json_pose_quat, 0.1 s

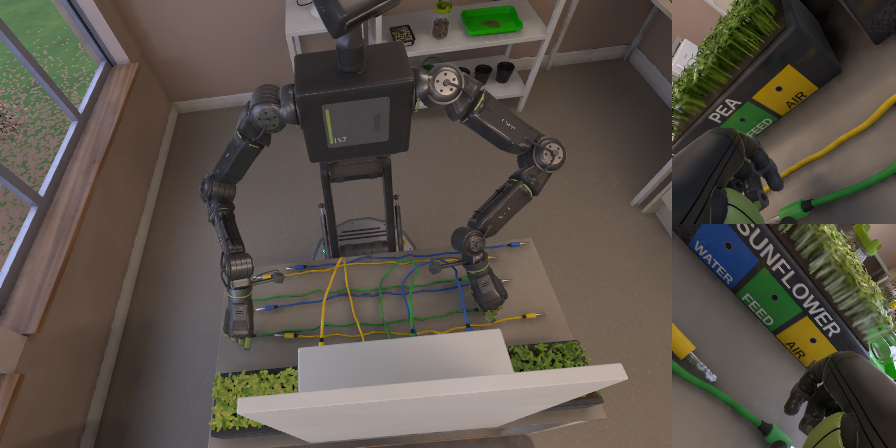R 490 -364 18, 7 -19 -98, 100 0 7, 12, tips 17 27 106, 17 66 108, 6 43 74, -10 40 66, -22 39 60. L 481 288 20, 1 19 -98, -97 -23 -6, 13, tips 17 -27 106, 17 -66 108, 6 -44 74, -10 -40 66, -21 -39 60. Base. Camera 830 -43 1035, -56 -4 -83, 7 99 -10
{"right": {"position": [0.490, -0.364, 0.018], "rotation": [0.091, 0.706, 0.701, -0.042], "gripper": 0.012, "thumb": [0.017, 0.027, 0.106], "index": [0.017, 0.066, 0.108], "middle": [0.006, 0.043, 0.074], "ring": [-0.010, 0.040, 0.066], "little": [-0.022, 0.039, 0.060]}, "left": {"position": [0.481, 0.288, 0.020], "rotation": [0.081, -0.782, 0.616, 0.054], "gripper": 0.013, "thumb": [0.017, -0.027, 0.106], "index": [0.017, -0.066, 0.108], "middle": [0.006, -0.044, 0.074], "ring": [-0.010, -0.040, 0.066], "little": [-0.021, -0.039, 0.060]}, "base": [0.000, 0.000, 0.000]}

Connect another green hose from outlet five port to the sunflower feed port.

{"right": {"position": [0.490, -0.364, 0.003], "rotation": [0.093, 0.706, 0.701, -0.041], "gripper": 0.013, "thumb": [0.017, 0.027, 0.107], "little": [-0.021, 0.039, 0.060]}, "left": {"position": [0.481, 0.288, 0.001], "rotation": [0.086, -0.789, 0.605, 0.056], "thumb": [0.017, -0.027, 0.107]}}
